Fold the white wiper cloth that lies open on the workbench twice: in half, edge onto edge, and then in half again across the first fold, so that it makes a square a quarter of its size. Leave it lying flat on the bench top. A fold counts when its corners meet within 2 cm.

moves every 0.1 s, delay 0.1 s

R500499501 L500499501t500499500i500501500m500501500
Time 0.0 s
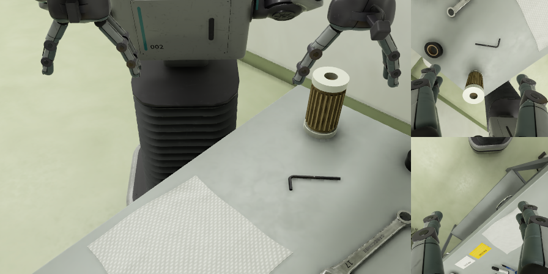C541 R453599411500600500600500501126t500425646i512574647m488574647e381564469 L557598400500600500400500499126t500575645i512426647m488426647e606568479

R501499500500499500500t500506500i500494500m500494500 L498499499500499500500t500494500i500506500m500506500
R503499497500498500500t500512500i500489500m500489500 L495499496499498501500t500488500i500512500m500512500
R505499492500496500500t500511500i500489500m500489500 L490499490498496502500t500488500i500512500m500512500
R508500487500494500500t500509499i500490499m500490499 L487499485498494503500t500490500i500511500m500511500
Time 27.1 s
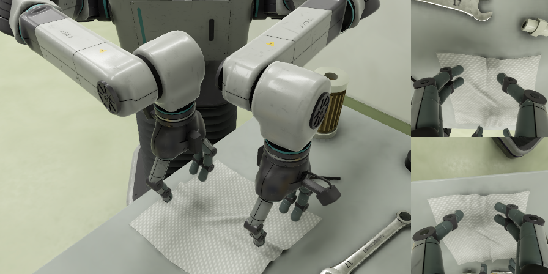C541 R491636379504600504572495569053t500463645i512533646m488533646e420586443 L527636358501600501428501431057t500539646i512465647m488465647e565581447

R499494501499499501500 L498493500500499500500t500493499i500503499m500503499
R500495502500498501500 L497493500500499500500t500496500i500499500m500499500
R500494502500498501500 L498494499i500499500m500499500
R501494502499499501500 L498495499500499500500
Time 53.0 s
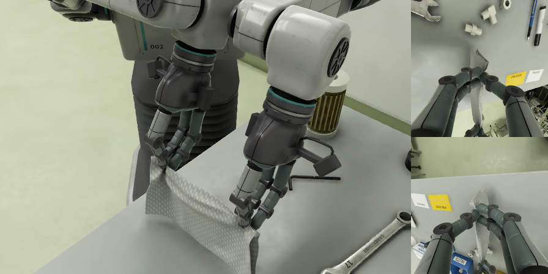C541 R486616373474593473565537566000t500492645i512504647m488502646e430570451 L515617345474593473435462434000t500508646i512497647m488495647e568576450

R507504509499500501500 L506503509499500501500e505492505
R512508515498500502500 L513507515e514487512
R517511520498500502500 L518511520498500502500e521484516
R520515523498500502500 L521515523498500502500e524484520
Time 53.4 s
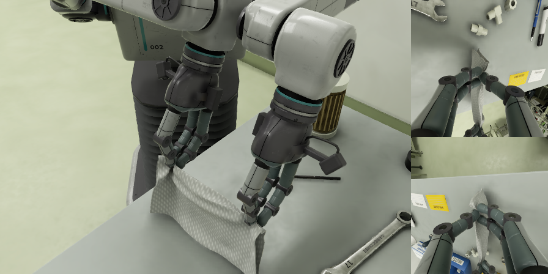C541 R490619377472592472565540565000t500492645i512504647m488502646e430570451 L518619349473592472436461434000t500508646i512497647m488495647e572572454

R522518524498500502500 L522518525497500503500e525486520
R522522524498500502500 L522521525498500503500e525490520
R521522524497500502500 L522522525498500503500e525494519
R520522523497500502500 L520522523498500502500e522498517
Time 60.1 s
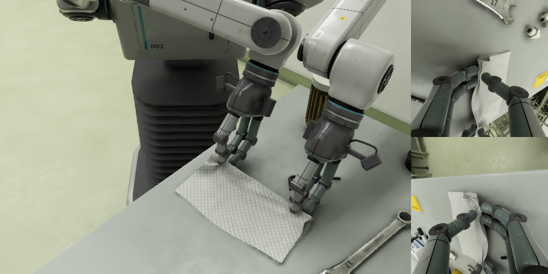C541 R511639398465587465561550562012t500484645i512513646m488513646e445570454 L539640370465587464439450438012t500515645i512487646m488487646e599563476

R488469506t500494501i500507501 L498488502499504497500e501505496
R476459507 L496484503499510493500e504511493
R460454509i500501500 L491481504498521487500e505520485
R447455509 L486480504498531481500e502526477
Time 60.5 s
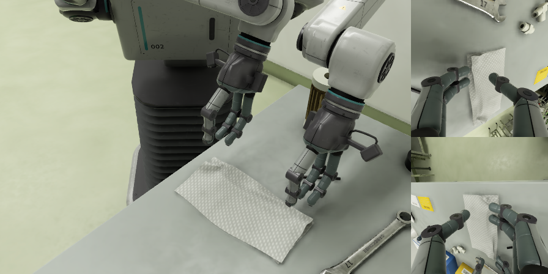C541 R504626401465587464561550562032t500475646i512524647m488524646e439565457 L539635371467588467431454445032t500525645i512476646m488476647e600564477

R438459509 L483483504498537479500e492521473
R435465509 L480487504499538479500
R432471509 L478491505501540480500
R431476509 L476493506502539482500
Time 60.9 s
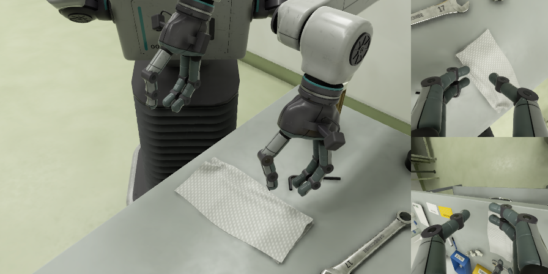C541 R479610404466587464561550562032t500475646i512524647m488524646e416555463 L532629372480596478403478491032t500525645i512476646m488475647e597570468

R430480509e439508513 L476496506504540484500e467502477
R431484510 L477498506505539486500e465503477
R436489509 L479500505506536488500e467505480
R445492508 L482501505505531490500e470506481
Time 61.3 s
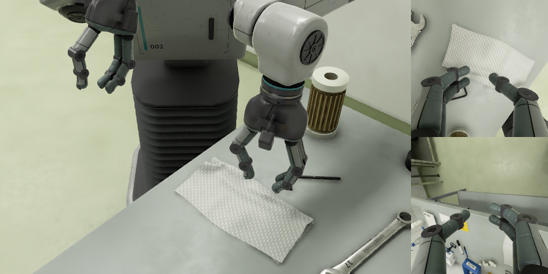C541 R451603408466587464561550562032t500475646i512524647m488524646e390556471 L523628375493599492410498544032t500525645i512476646m488475647e585570460

R460495507e468516508 L487501504504524493500
R474496505e478518500 L492500503503516496500
R487499503e489513496 L497500502502508498500
hold
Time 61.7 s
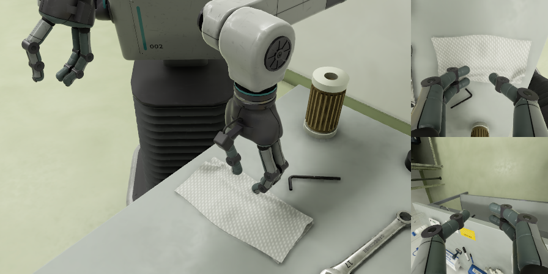C541 R435602410466587464561549562032t500475646i512524647m488524646e375562477 L518629376501600498428502569032t500525645i512476646m488475647e577572455

hold
hold
hold
L500499501
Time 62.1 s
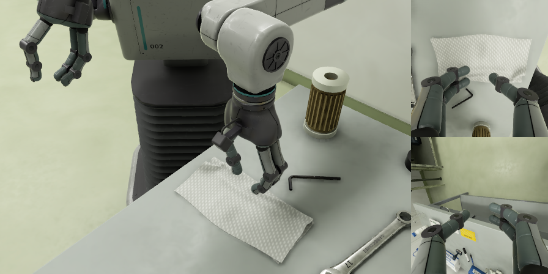C541 R435602410465587464561550562032t500475646i512524647m488524646e374563476 L518629376501600498429502570032t500525645i512476646m488475647e576572455

R501499500
L501500501
hold
R501498501
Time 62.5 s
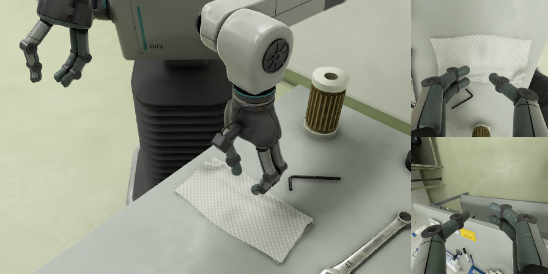C541 R435602410465587465561550562032t500475646i512524647m488524646e374563476 L518629376501600498428502570032t500525645i512476646m488475647e576572455

hold
hold
L500505500
L499513499500499500500
L499519498500498500500
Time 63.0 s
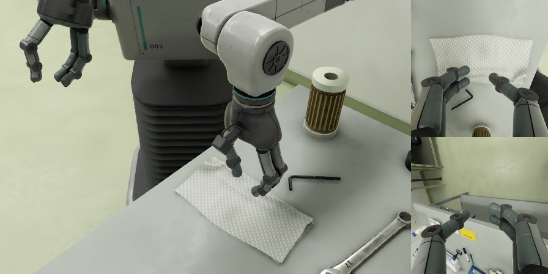C541 R435602410465587465561550562032t500475646i512524647m488524646e374563476 L518631376501600498428502570032t500525645i512476646m488475647e576572455

L499520498
L500518498500498500500
L500516500
L500511500e495504496
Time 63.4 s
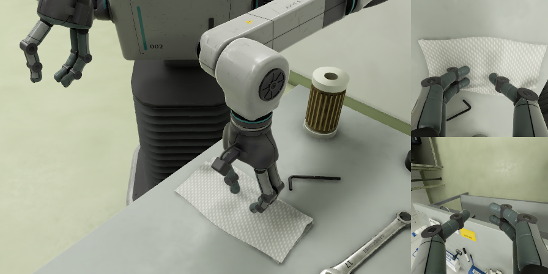C541 R435602410465587465561550562032t500475646i512524647m488524646e374563476 L517640374502600499426502568032t500525645i512476646m488475647e576576453

L500508501e495502497
L500505501499500500500e497504497
L500505502
L501503501
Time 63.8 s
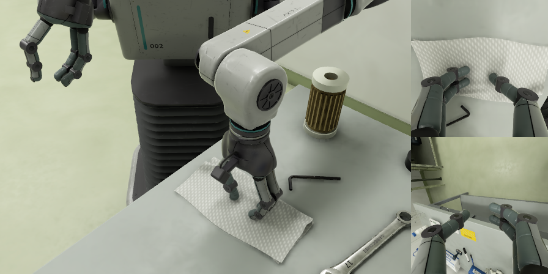C541 R435602410465587465561550562032t500475646i512524647m488524646e374563476 L517643374502600498426502568032t500524645i512476646m488475647e576576452

Lt500501501m500501500
hold
Lt500499500i500501500m500502500
Lt500495499i500504499m500504499
Lt500492498i500506498m500506498
L501502501i500506498m500506498
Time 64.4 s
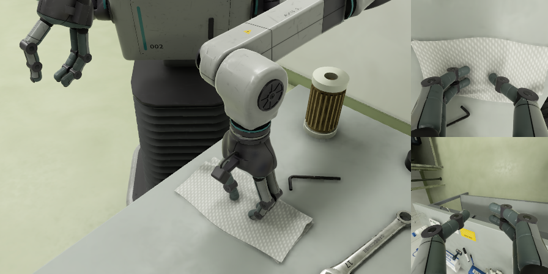C541 R435602410465587465561550562032t500475646i512524647m488524646e374563476 L517643374501600498426502568031t500524645i512476646m488476647e576577452

L501500501t500495499i500505499m500505499
Lt500497500i500504500m500504500
Lt500497500
L500500502i500503500m500503500
